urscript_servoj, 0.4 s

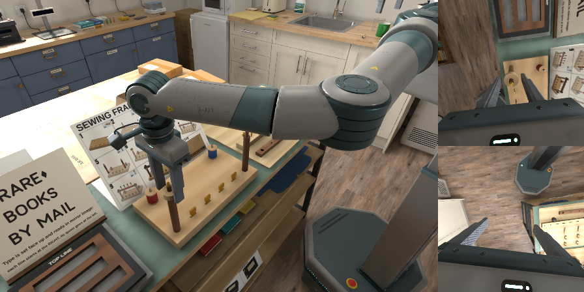R joints 111 56 -78 124 -63 107 -107, 438 -278 430, 0 0 -100, 0 100 0, 128. L joints 97 112 -96 72 87 -90 -112, 185 891 197, 0 0 -100, 95 30 0, 56. Torso joints 823. Base. Camera -259 1015 679, 67 -41 -62, -53 -85 -2
servoj([1.9358, 0.9762, -1.3645, 2.1659, -1.0994, 1.8614, -1.8599]) # right
rq_move(0) # right
servoj([1.6933, 1.9478, -1.6708, 1.2537, 1.5267, -1.5686, -1.9591]) # left
rq_move(142) # left
set_torso([0.823])
set_base([0.000, 0.000, 0.0000])

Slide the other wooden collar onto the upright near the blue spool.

servoj([1.6812, 1.9487, -1.6211, 1.2601, 1.5176, -1.6032, -1.9559]) # left
set_base([0.000, 0.000, -0.0002])
